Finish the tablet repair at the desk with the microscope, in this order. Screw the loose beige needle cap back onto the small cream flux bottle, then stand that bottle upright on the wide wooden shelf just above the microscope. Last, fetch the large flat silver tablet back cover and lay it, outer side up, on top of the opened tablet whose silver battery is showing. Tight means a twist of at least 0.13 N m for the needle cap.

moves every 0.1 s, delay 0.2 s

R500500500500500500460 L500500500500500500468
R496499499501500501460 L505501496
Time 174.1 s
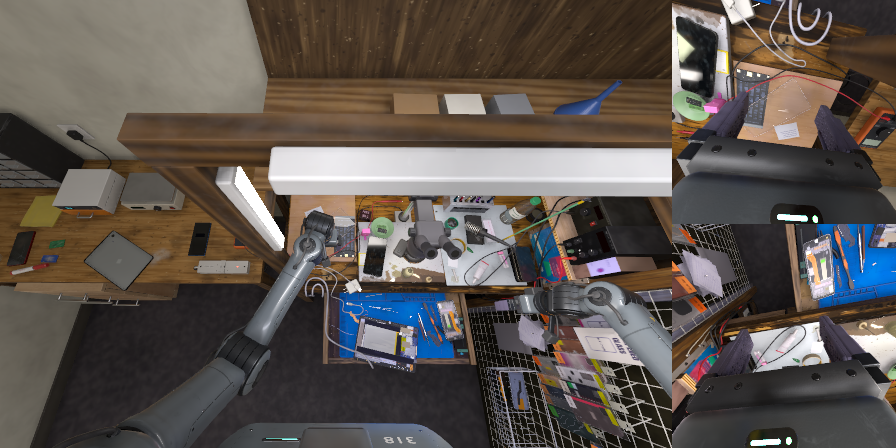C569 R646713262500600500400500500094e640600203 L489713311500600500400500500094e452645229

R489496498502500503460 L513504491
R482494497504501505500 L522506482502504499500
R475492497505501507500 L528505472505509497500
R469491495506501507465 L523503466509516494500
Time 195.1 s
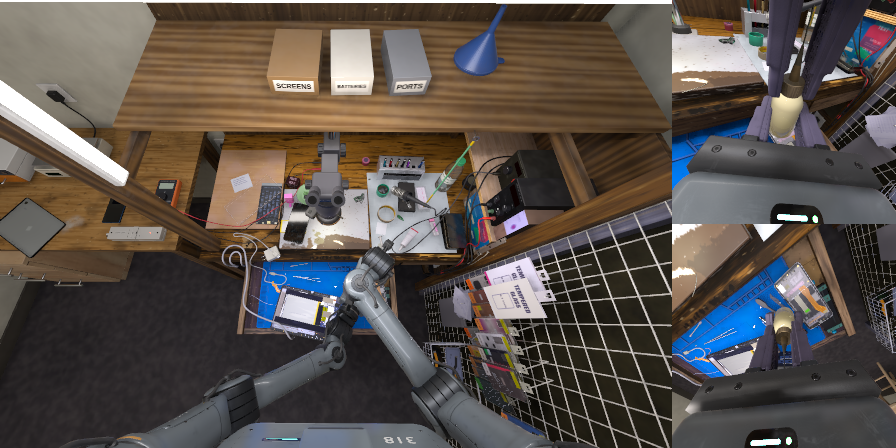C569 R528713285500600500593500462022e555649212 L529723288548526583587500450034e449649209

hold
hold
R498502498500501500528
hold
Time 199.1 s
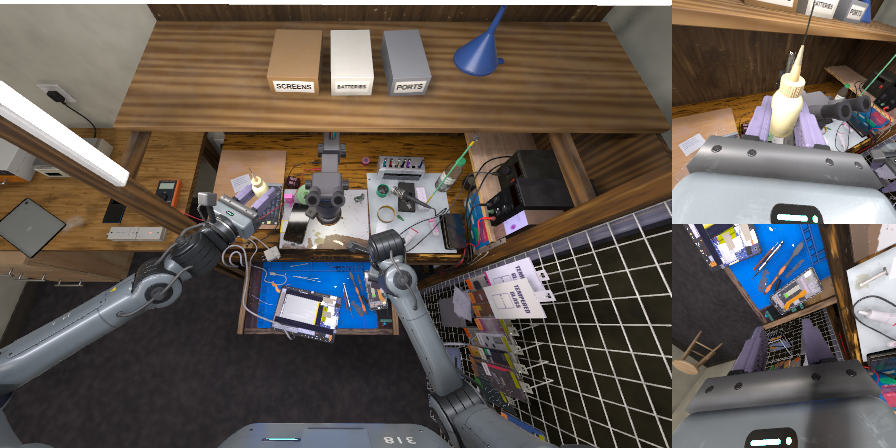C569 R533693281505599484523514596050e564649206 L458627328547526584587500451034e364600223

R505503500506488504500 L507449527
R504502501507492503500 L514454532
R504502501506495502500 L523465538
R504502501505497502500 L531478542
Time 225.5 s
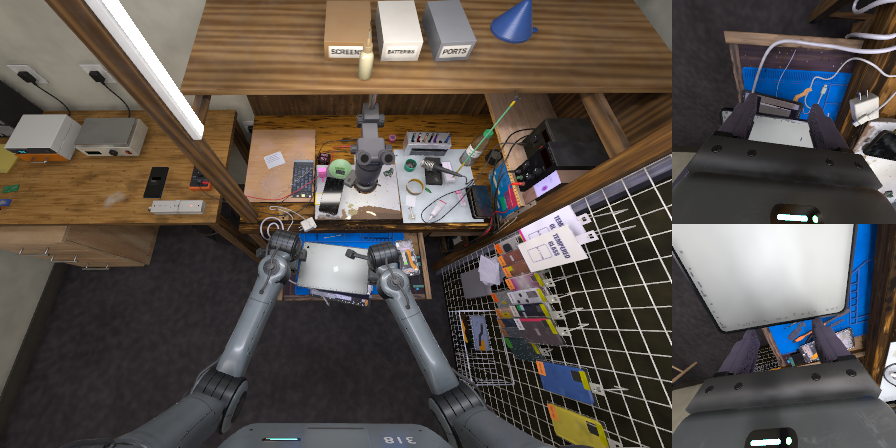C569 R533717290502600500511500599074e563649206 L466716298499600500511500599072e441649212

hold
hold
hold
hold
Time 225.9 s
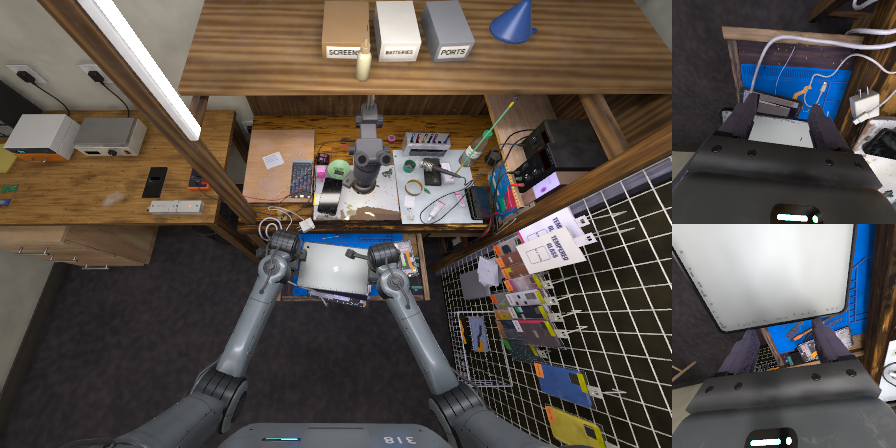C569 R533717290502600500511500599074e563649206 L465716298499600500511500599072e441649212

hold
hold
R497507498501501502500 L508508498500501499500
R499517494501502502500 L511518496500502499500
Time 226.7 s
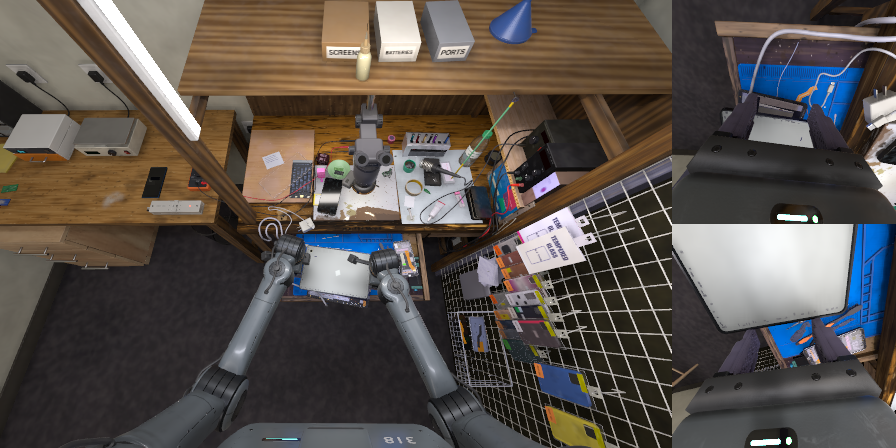C569 R535728286500600499515501599074e561649203 L468728296498600499515501599072e442649214

R501532490 L514531494500503499500
R499526494501502502500 L512526495500502499500
R498519497 L510520497
R496514500501501501500 L508515498500501498500
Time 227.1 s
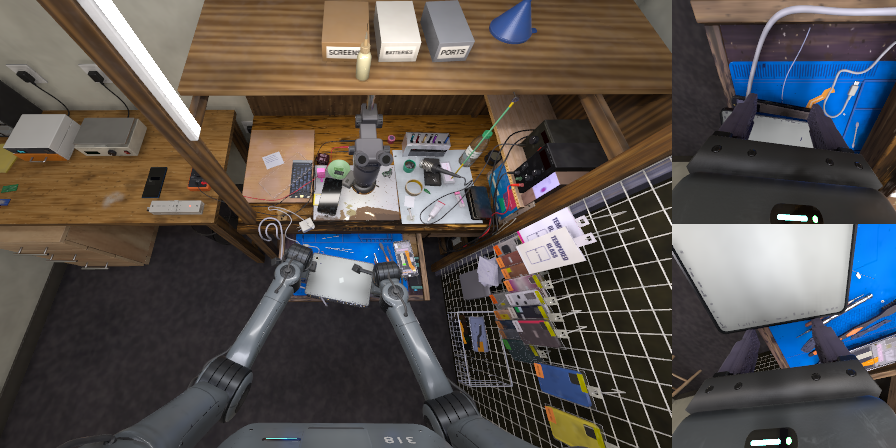C569 R538743281499600499518501598074e559649203 L472742294497600499518502598072e443648218

R495510501 L507511498
R494507502 L506508499
R495505502 L506505499
R495503502 L506503499
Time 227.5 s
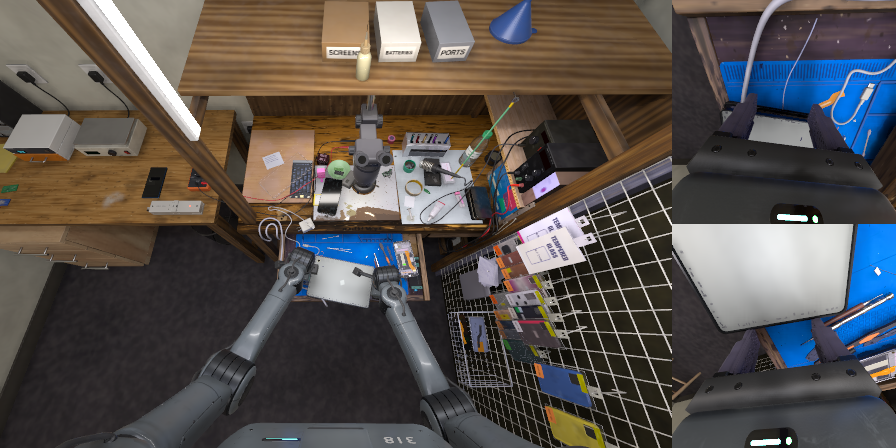C569 R539748281500600499519501598074e558649205 L472747294497600499519502598072e445648221

hold
L506501498
hold
hold
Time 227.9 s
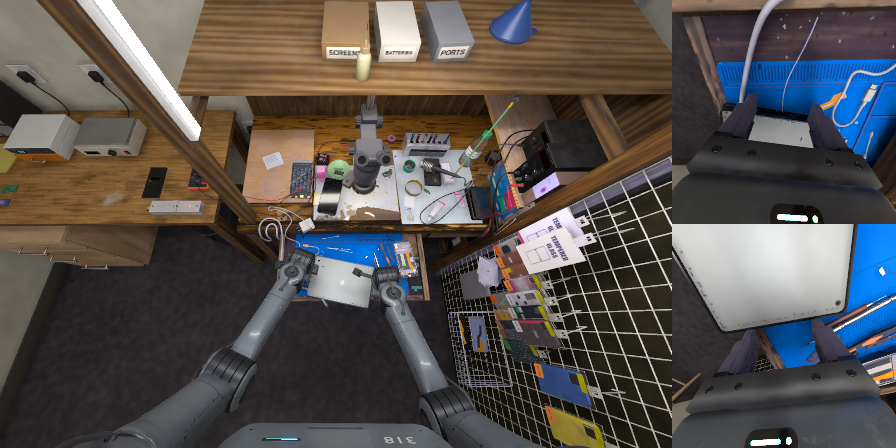C569 R539749281500600499519501598074e558649205 L472748294497600499519502598072e445648222

R499500501 L501501499
R504499500 L497500500
R509495499e506500494 L492495501
R511489498 L489488502
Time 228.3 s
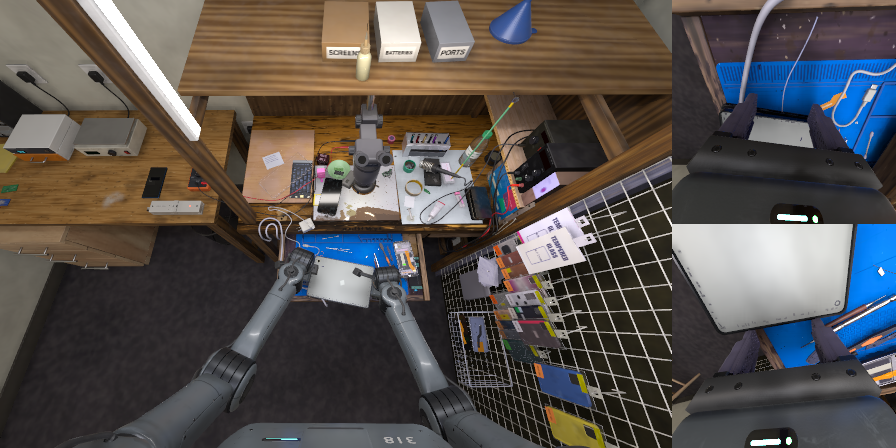C569 R539749281499600499519501598074e558649204 L472748294498600499519502598072e445648221

R510477498 L491477502
R507466498 L492466502
R506460498 L494460501
R504459499 L496459501
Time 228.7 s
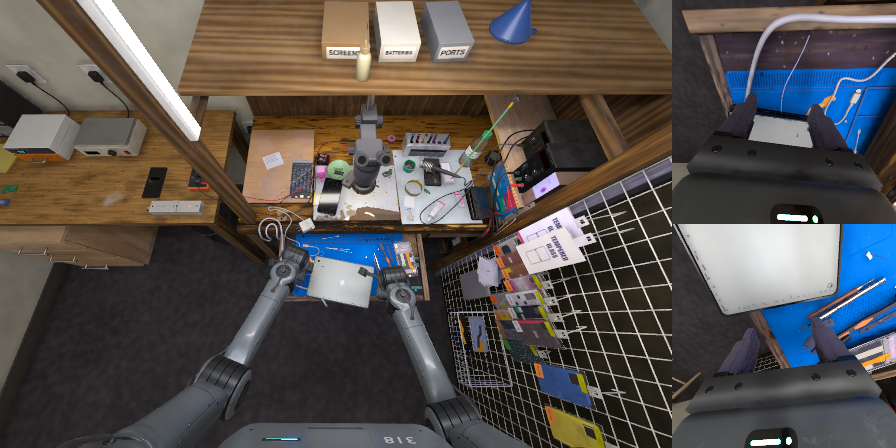C569 R543739280498600500519501598074e561649198 L468738295499600499519501598072e441649216

R502464500 L497464501
R501472500 L498472500
R501484499 L499485500
L500496500
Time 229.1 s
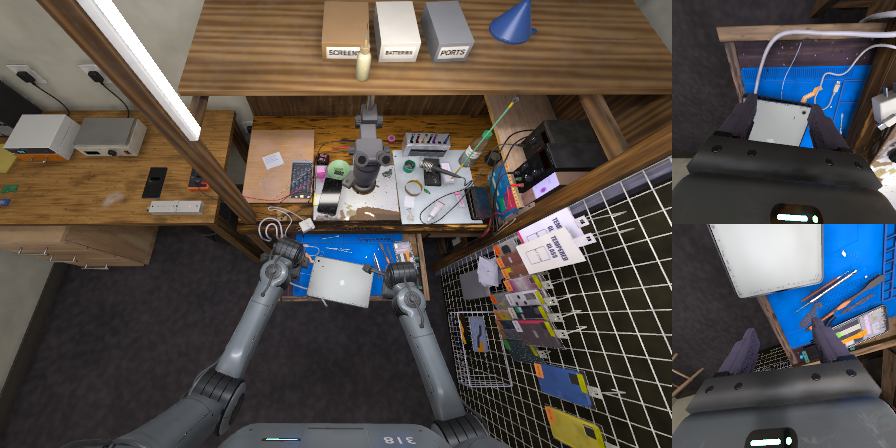C569 R545723280498600500519500598074e563648193 L466722295499600499519501598072e440649211

hold
hold
hold
hold
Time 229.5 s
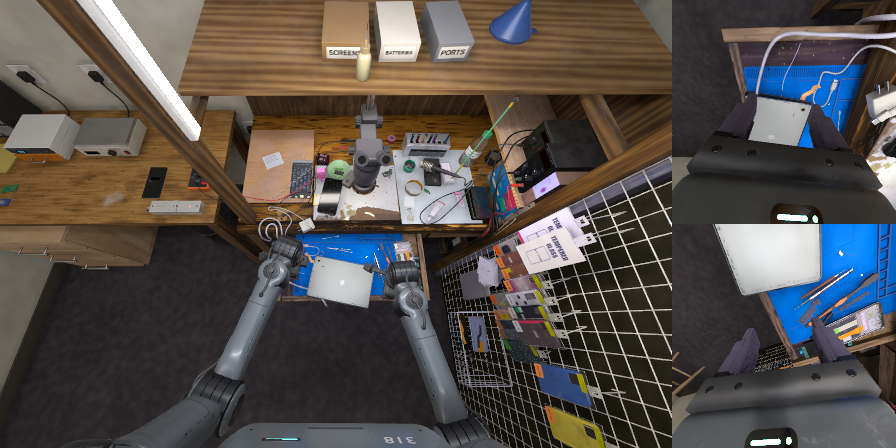C569 R545722279498600500519501598074e563648193 L466721295499600499519501598072e440649211

hold
hold
hold
hold
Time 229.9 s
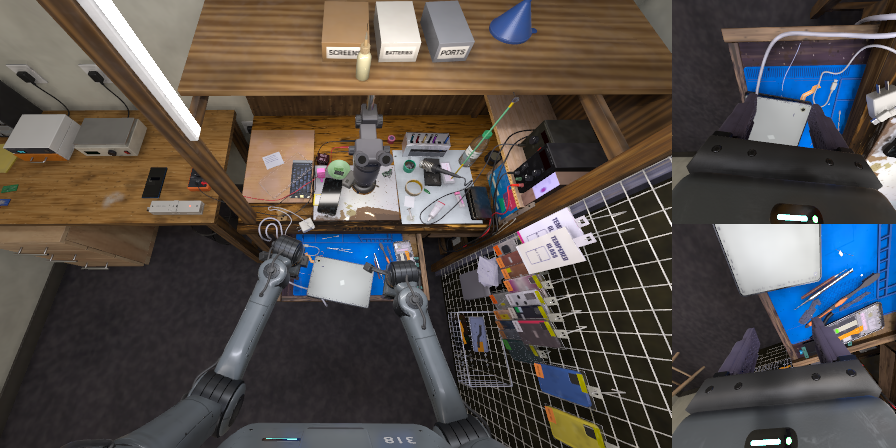C569 R545722279498600500519501598074e563648193 L466721295499600499519501598072e440649211

hold
hold
hold
hold
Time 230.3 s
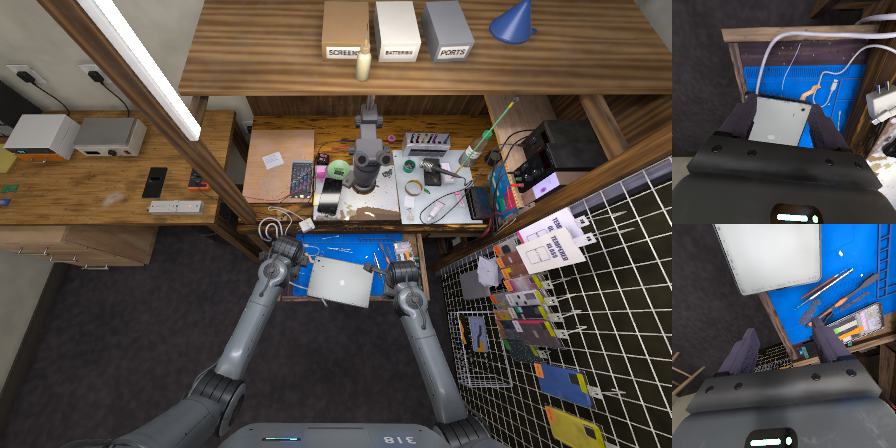C569 R545722279498600500519501598074e563648193 L466721295499600499519501598072e440649211

hold
hold
hold
hold
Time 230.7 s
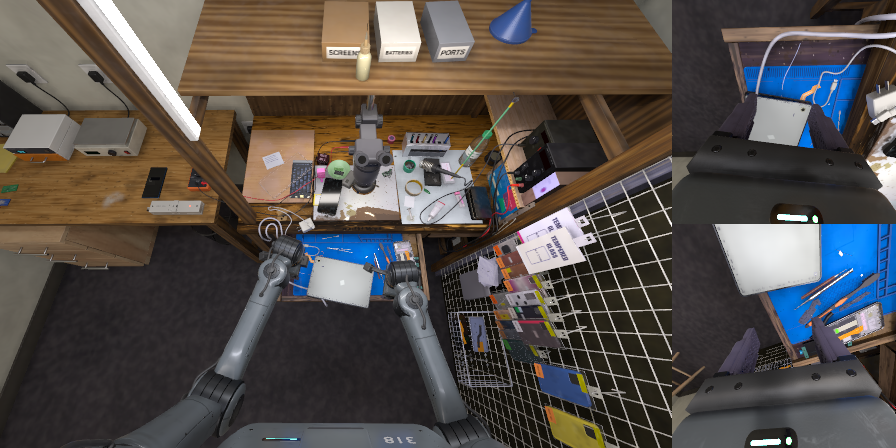C569 R545722279498600500519501598074e563648193 L466721295499600499519501598072e440649211

done
